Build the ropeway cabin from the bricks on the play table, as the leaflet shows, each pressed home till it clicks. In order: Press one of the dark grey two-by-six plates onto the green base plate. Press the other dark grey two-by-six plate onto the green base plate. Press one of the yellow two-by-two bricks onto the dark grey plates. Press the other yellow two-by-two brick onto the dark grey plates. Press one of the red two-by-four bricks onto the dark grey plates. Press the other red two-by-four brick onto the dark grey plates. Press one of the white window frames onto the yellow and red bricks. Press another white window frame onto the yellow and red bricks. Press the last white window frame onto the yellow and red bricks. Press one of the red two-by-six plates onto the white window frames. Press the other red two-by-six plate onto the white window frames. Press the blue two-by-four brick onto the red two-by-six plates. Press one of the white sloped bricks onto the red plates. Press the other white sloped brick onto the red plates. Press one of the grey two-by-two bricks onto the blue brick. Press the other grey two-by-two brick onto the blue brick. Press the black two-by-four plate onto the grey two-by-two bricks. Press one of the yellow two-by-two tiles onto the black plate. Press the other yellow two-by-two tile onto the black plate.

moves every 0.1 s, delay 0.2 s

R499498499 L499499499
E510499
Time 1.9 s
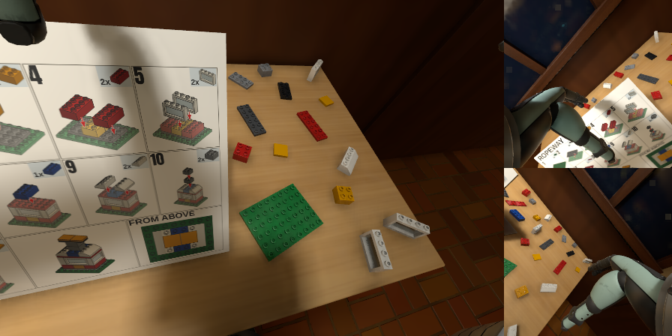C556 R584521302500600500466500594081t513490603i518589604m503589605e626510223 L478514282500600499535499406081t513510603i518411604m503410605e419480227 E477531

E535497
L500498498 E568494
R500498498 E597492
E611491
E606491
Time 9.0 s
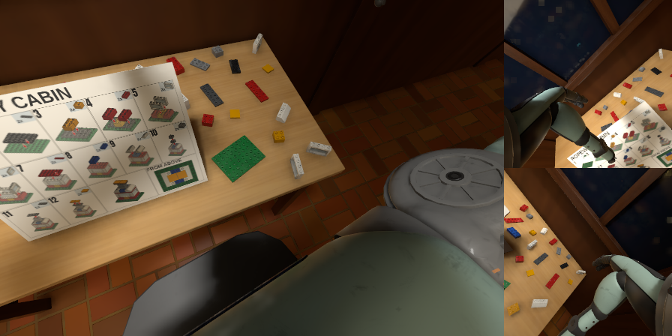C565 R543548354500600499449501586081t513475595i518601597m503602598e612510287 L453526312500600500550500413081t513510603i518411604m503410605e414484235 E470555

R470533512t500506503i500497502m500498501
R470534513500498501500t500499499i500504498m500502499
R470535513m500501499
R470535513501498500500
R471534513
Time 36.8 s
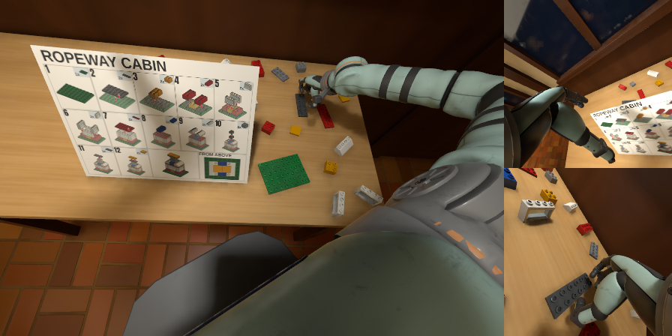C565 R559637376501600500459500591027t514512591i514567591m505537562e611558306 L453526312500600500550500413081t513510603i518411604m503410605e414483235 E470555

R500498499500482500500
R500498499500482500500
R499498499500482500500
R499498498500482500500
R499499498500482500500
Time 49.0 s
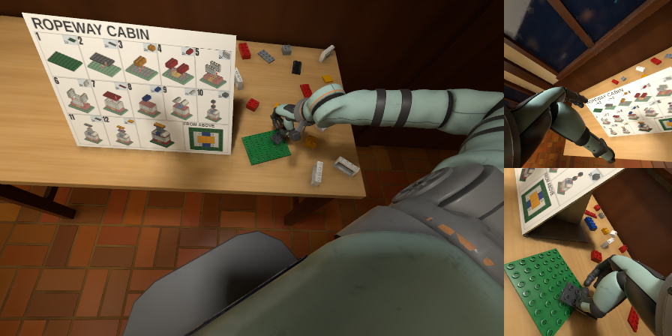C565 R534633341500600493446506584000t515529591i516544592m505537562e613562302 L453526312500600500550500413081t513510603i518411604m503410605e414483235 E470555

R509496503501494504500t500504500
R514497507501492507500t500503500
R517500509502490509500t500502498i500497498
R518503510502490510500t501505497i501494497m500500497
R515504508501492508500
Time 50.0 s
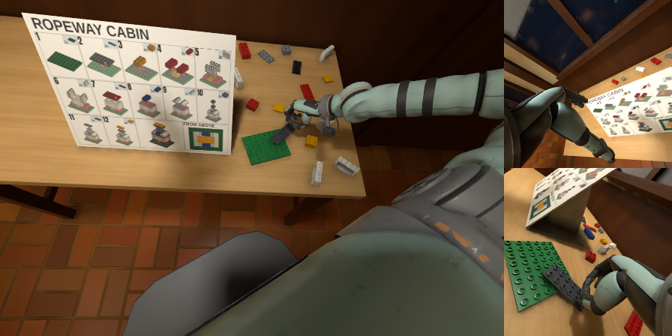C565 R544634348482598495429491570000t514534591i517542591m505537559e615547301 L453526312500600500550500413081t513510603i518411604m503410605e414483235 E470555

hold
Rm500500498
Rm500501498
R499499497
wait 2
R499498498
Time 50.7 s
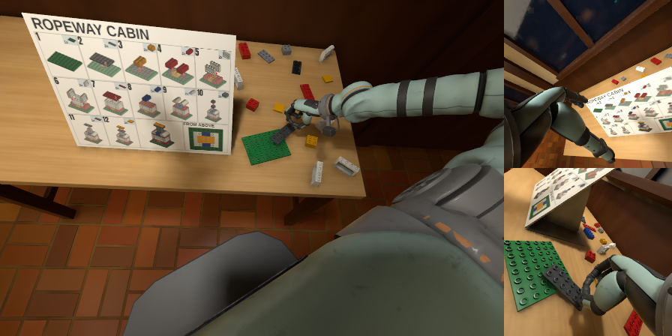C565 R544634348482598495429491570000t514534591i517542591m505538553e615547301 L453526312500600500550500413081t513510603i518411604m503410605e414483235 E470555

Rt501503500i500499501m500500501
Rt501495507i498511510m500496511
Rt499477514i498530515m499510538
Rt498462512i500537512m498535549
Rt497464506i501534503m498550539
Rt500475499i502518498
Rt500487498i502510497m500522503
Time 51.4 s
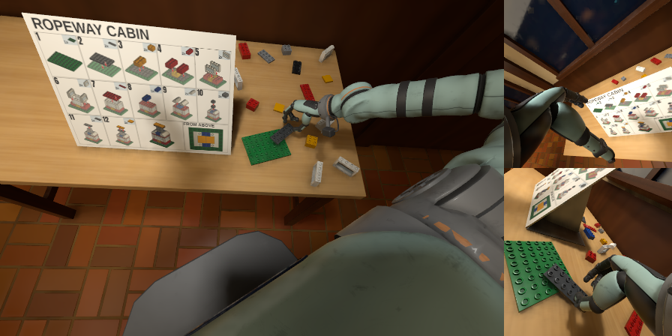C565 R544634348482598495429491570027t514515604i515568607m504543588e615547301 L453526312500600500550500413081t513510603i518411604m503410605e414483235 E470555

Rm500512500
hold
Rt500511501i501498500m500492500
Rt500516501i501492500
R499500499t500513501i500491500m500489500
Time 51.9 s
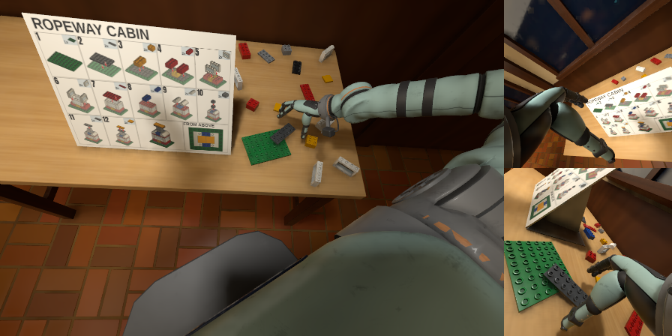C565 R544634348482598495429491570081t513489603i517585606m503588605e615547301 L453526312500600500550500413081t513510603i518411604m503410605e414483235 E470555

R499502499t500511500m500490500
R499503499t500505500i500494499m500490500
R500502499500499500500t500505500i500492499m500495500
R500501499t500501500i500502500m500500499
R499500499t500511499i500497500m500497499
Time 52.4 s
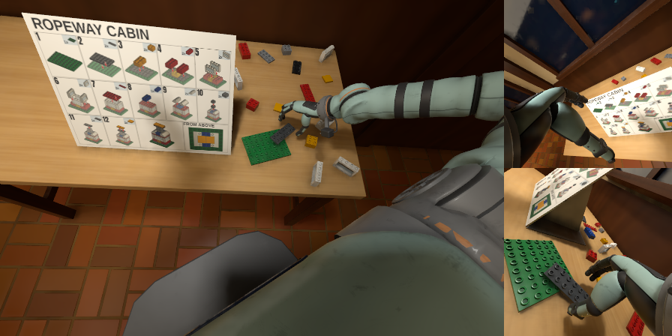C565 R544636348482598495429491570054t513507605i517574606m503572606e615549301 L453526312500600500550500413081t513510603i518411604m503410605e414483235 E470555

Rt500501500m500497500
Rt500506500i500495500
Rt501518497i500486498m500492499
Rt500499500i500499500m500500501
Rm500501500
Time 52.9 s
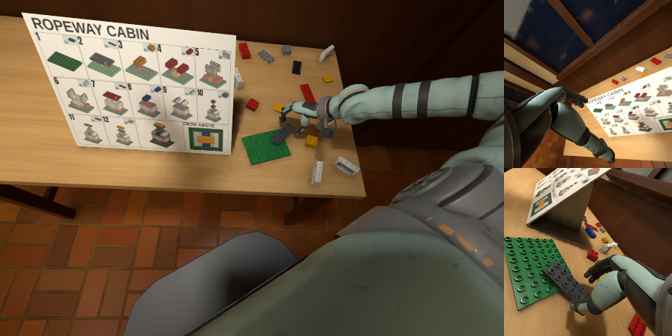C565 R544637348482598494429491569043t513512605i517569606m503568605e615549302 L453526312500600500550500413081t513510603i518411604m503410605e414483235 E470555

Rt499489501
hold
R500499498m500501500
R500501498
R499503498
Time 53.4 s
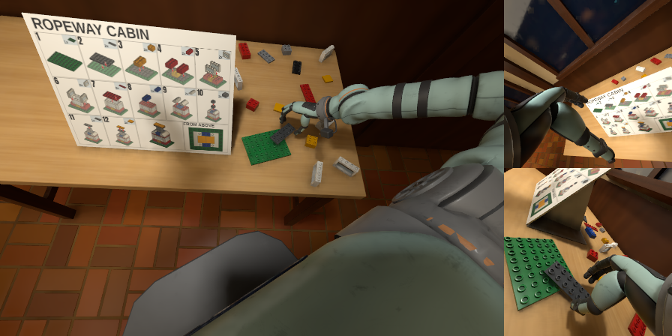C565 R544637348482598494429491569043t513512605i517567606m503567605e615549302 L453526312500600500550500413081t513510603i518411604m503410605e414483235 E470555

R498503498
R499503498
R499504497
R498504497
R498502498
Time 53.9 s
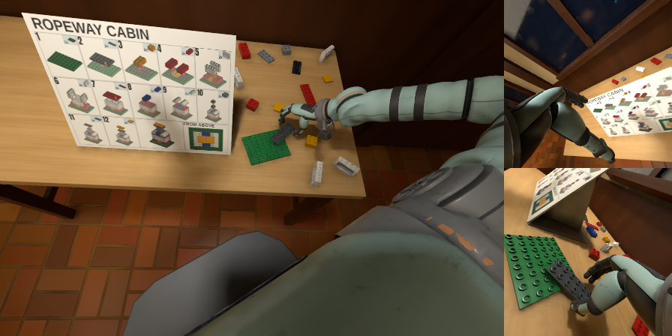C565 R544639348482598494429491569044t513511605i517568606m503568605e615551302 L453526312500600500550500413081t513510603i518411604m503410605e414483235 E470555

R499501499
R500501499
hold
R500499498
hold
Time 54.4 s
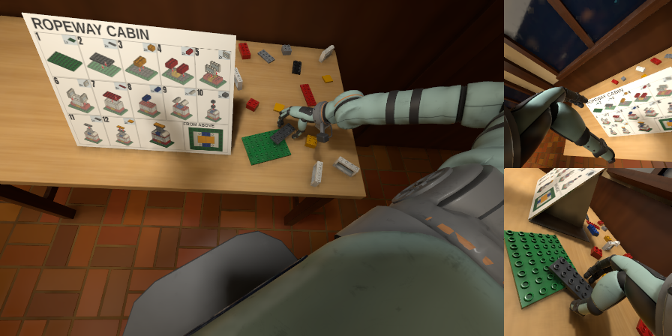C565 R543641348482598494429491569044t513511605i517568606m503568605e615554302 L453526312500600500550500413081t513510603i518411604m503410605e414483235 E470555

hold
R499499499t500502500i500498500m500498500
R498500499t500505500i500495500m500495500
Rt500505500i500495500
Rt500505500i500494500m500495500
Rt500505500i500494500m500495500
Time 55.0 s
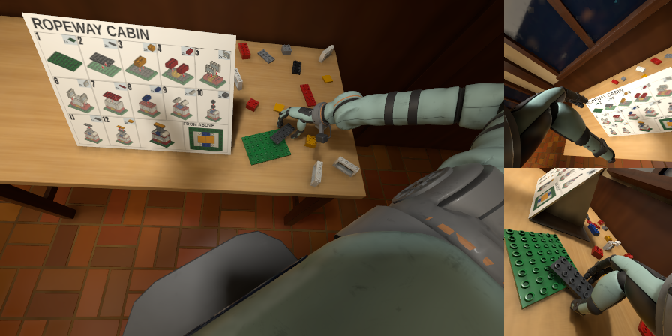C565 R543642348482598494429491569039t513513605i517565606m503565605e615555302 L453526312500600500550500413081t513510603i518411604m503410605e414483235 E470555

Rt500504500i500494500m500495500
Rt500504500i500493500m500495500
Rt500501500i500498500m500499500
Rt500507498i500495498m500499499
Rt501514497i500491498m500497499
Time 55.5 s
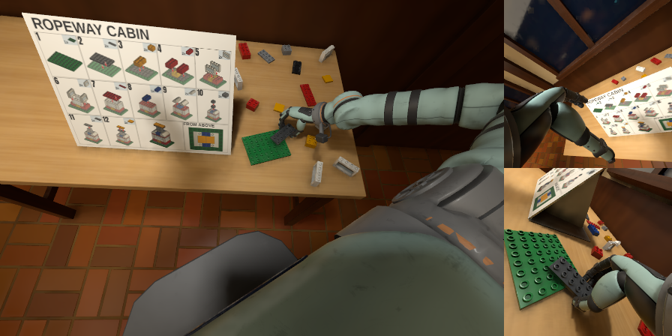C565 R543642348482598494429491569029t513517605i518559606m503559606e615555302 L453526312500600500550500413081t513510603i518411604m503410605e414483235 E470555

Rt501518495i500488496m500495498
hold
Ri499488497m500494498
R500496499
R500494499
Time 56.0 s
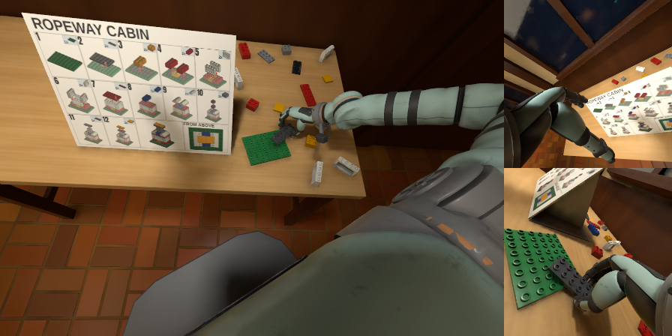C565 R543642348482598494429491569027t512519604i518558605m503559605e615555302 L453526312500600500550500413081t513510603i518411604m503410605e414483235 E470555

R499492498
R499490498
R499489497
R499489497
hold
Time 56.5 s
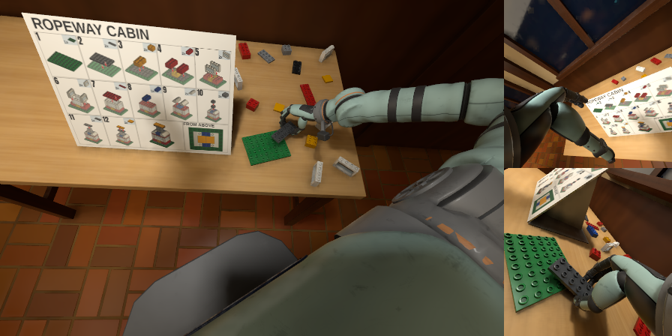C565 R543639348482598494429491569027t512519604i517558606m503559605e615552302 L453526312500600500550500413081t513510603i518411604m503410605e414483235 E470555

hold
R500498499
hold
hold
R496497495500502500500
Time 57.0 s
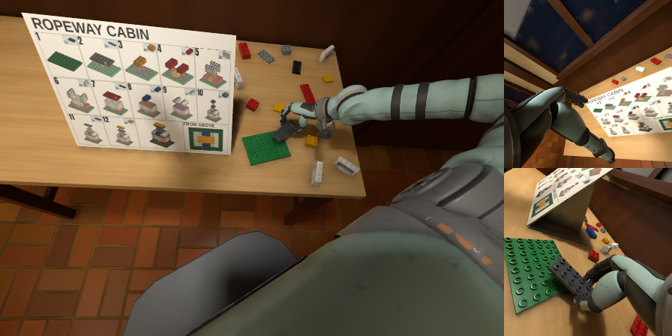C565 R543637348482598494429491569027t512519604i517558606m503559605e615550302 L453526312500600500550500413081t513510603i518411604m503410605e414483235 E470555

R494495492501504499500
R493495490501507497500
R492495487501510496500
R490496485502513496500
R489497484502515495500
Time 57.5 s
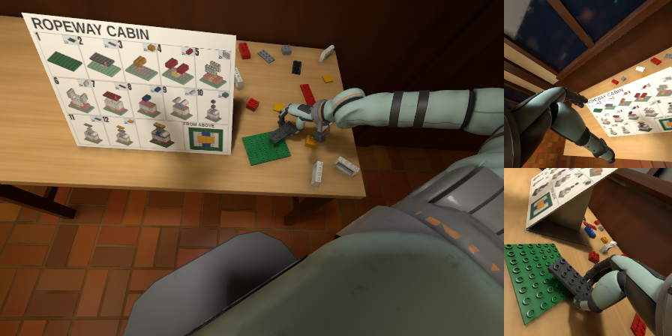C565 R540636344485599496434493575027t512519604i517558606m503559605e617555298 L453526312500600500550500413081t513510603i518411604m503410605e414483235 E470555

R489498483501515494500
R488499483501515494500
R489500484501514495500
R491501486501511496500
R493503489501508497500
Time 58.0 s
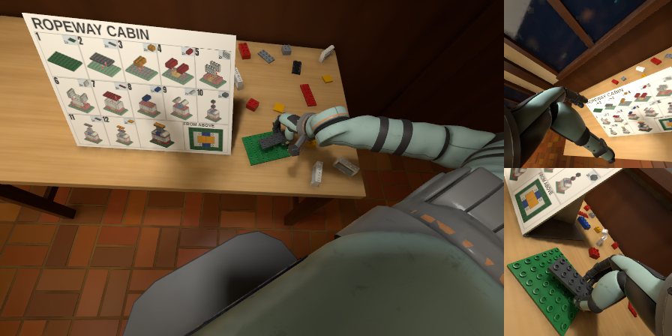C565 R535635336494600501457496590027t512519604i517558606m503559605e617574291 L453526312500600500550500413081t513510603i518411604m503410605e414483235 E470555

R495504492500505498500
R496503494500503499500
R497503495
R498502496500501500500
R498501498
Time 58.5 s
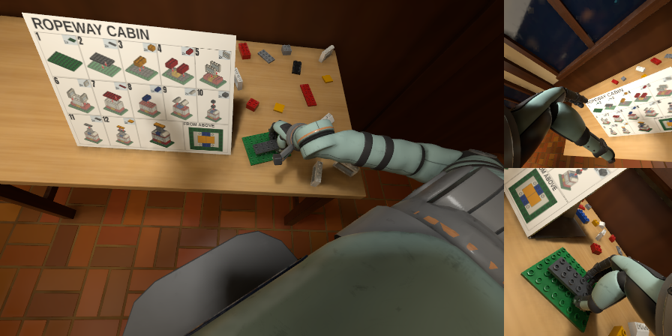C565 R532638332498600503468497595027t512519604i517558606m503559605e612586288 L453526312500600500550500413081t513510603i518411604m503410605e414483235 E470555

hold
hold
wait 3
R501498499
hold
hold
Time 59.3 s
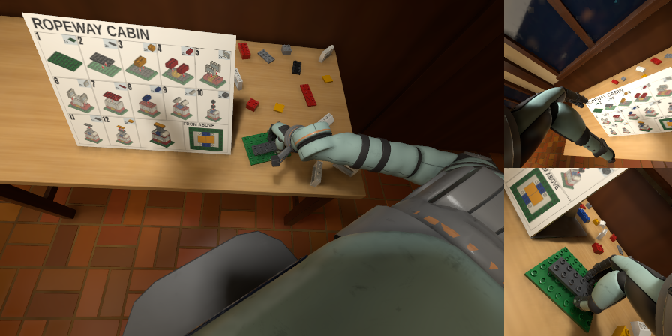C565 R532639331498600502469497595027t512519604i517558606m503559605e611587288 L453526312500600500550500413081t513510603i518411604m503410605e414483235 E470555

hold
R500499498
R500500498500501500500
R499501498
R499500497499501500500
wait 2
